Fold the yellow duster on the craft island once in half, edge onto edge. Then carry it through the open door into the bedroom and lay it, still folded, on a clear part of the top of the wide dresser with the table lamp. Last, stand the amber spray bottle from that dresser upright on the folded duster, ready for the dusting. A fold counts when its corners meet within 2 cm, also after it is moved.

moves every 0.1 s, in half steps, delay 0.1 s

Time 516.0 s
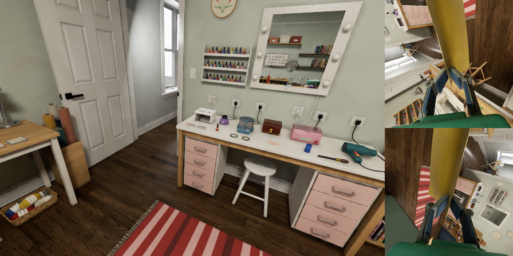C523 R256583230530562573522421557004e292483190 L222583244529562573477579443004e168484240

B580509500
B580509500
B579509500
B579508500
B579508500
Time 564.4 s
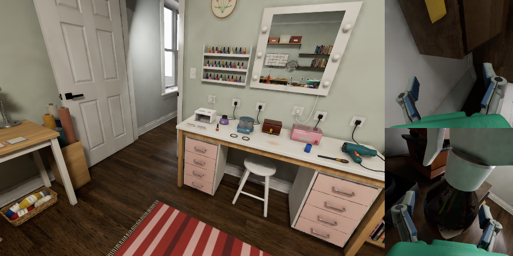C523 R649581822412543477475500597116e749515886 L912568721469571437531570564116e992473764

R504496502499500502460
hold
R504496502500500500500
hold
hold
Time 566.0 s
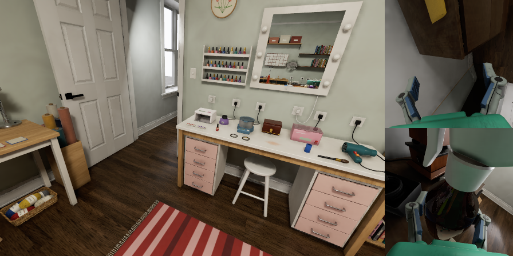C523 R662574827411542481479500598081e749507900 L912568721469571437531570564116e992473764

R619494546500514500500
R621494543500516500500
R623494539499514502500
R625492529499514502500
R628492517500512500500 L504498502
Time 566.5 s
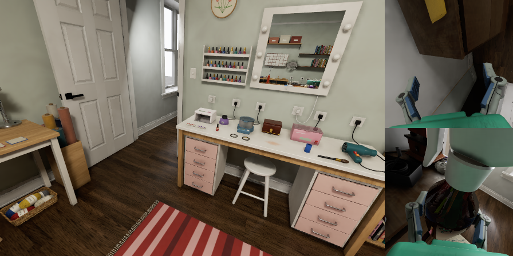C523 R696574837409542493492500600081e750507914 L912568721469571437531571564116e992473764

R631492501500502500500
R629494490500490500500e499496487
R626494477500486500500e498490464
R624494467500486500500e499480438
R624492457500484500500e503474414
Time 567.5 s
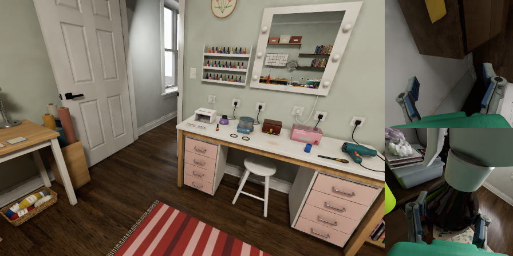C523 R756574821413542474472500596081e754499880 L912568721469571437531570564116e992472763

R624494448500482500500
R623494445500478500500e560486380
R619494443500472500500e572478387
R618492441500468500500
R619492439501468498500
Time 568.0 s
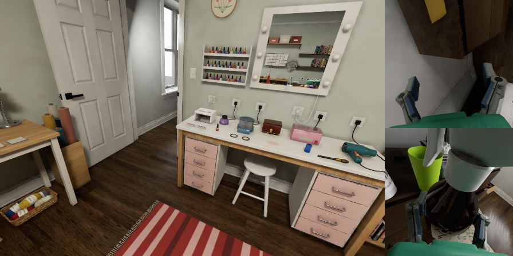C523 R786574807420541456452500588081e770494850 L912568721469571437531570564116e991472764

R616494440501468498500
R613494437498468499500
R612494436498466499500e561504442
R608494430500466500500e557504451
R601492425500466500500
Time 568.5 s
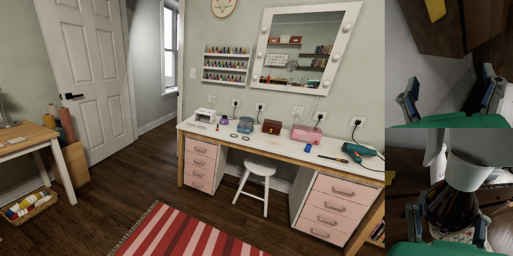C523 R815573789436542436429500571081e787495832 L912568720469571437531570564116e992472764

R593492414500466500500
R582490403499466497500
R569492395499470497500
R556490389498472499500
R542492385500474500500
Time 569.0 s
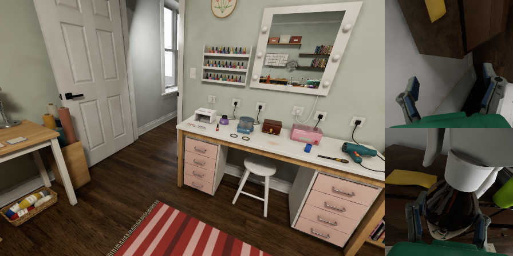C523 R835573763455542421413500549081e799494825 L913568720469571437531570564116e991472764

R531490380500476500500
R523490379500476500500
R519488377498476499500
R517490378499476497500
R516490380498478499500
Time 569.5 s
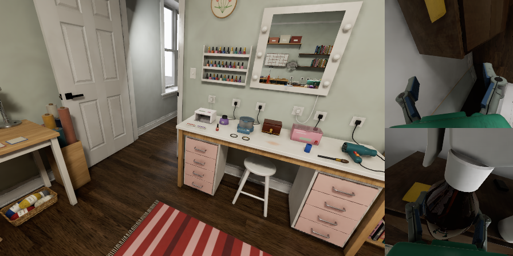C523 R842573731472542414405500531081e805498821 L913569720469571437531570564116e991472764

R512490394498480499500
R510492413498482499500
R505500443500488500500
R502512470500492500500
R498520490
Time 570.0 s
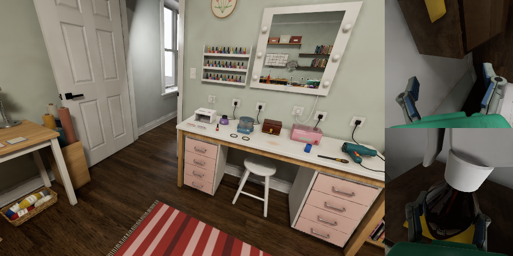C523 R845575710484543411402500517081e810505816 L913569720469571437531570564116e991472764

R494522499
R497522503
R498518504
R498508504
hold
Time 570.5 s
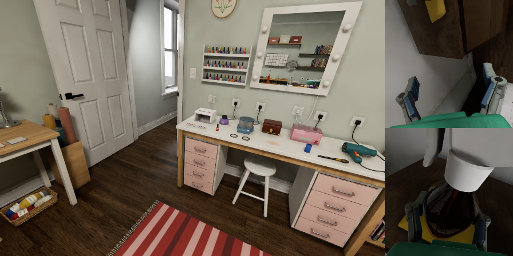C523 R844581709484542411402500518081e811510815 L913568720469571437531570564116e991472764

hold
hold
R498498505
R498500505
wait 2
R498500504
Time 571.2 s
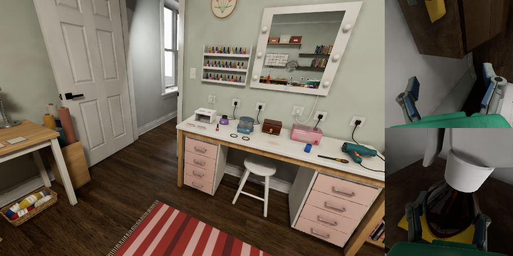C523 R844581710484542411402500517081e810511815 L913568721469571437531571564116e991472764

hold
R498494504500500500500
hold
hold
hold
R500494504
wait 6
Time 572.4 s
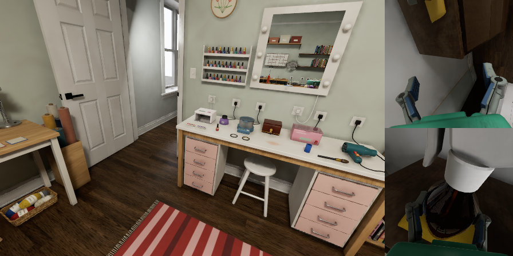C523 R844581710484542411402500517081e810510815 L913568720469571437531570564116e991472764

hold
hold
R498496504500500500534
hold
hold
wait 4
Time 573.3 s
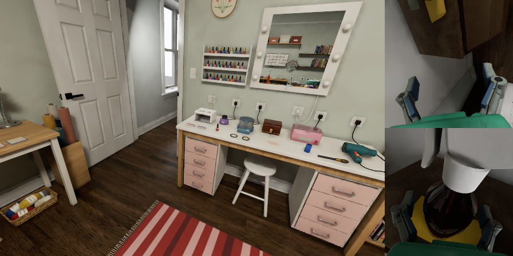C523 R844580710484542411402500517116e810510815 L913568720469571437531571564116e991472764

hold
hold
hold
R498498505
R497498507
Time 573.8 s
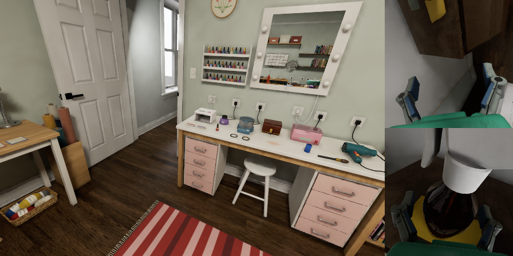C523 R844581710484542411402500517116e810510815 L913568720469571437531570564116e991472764

hold
hold
hold
R501498512
R503500523
R507498544
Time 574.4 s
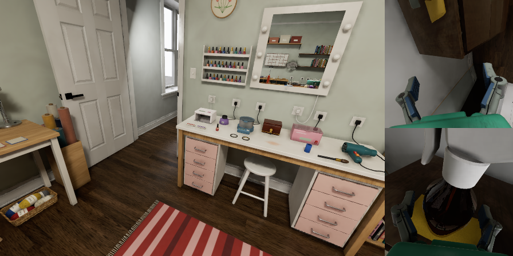C523 R845581713484542411402500517116e809510816 L913569720469571437531570564116e991472764

R508494565
R515488581
R515480585
R517474586500502500500
R514468583
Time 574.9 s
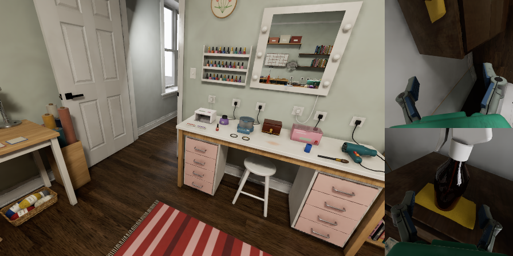C523 R849577733484542411402500518116e803502820 L912568721469571437531571564116e991472764

R513466578
R511468568
R508476552
R505484533
R500490515
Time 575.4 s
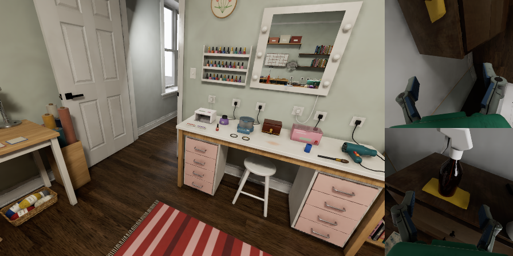C523 R851572746484542411402500518116e800495824 L913568721469571437531571564116e991472764

hold
hold
hold
hold
hold
